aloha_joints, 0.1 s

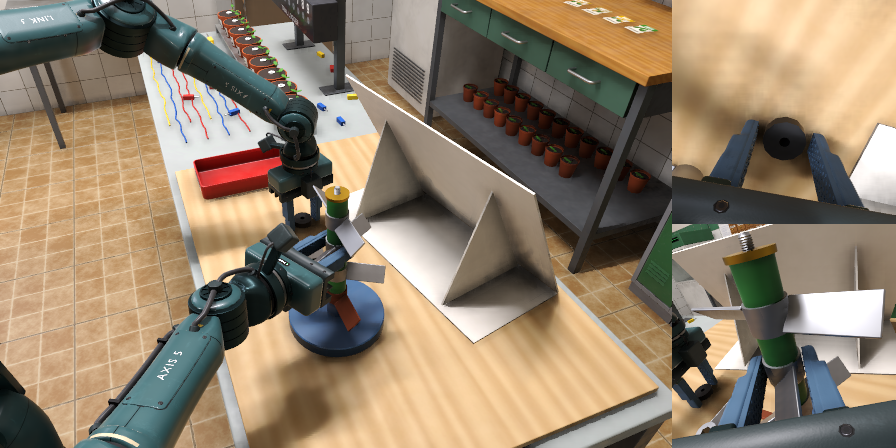R joints 64 5 -95 76 -27 -27 -81, 561 190 170, 67 72 -17, 73 -68 0, 33. L joints 87 50 -124 64 -74 57 132, 515 432 28, 0 0 -100, 85 53 0, 46. Torso joints 503. Camera 525 -356 656, 5 77 -63, 100 -6 0
[1.516, 0.876, -2.164, 1.118, -1.294, 0.986, 2.300, 0.42, 1.117, 0.086, -1.663, 1.324, -0.474, -0.474, -1.413, 0.30, 0.503]

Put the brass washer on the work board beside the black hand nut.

[1.574, 0.908, -2.166, 1.172, -1.312, 1.026, 2.323, 0.42, 1.117, 0.086, -1.663, 1.324, -0.474, -0.474, -1.413, 0.00, 0.503]
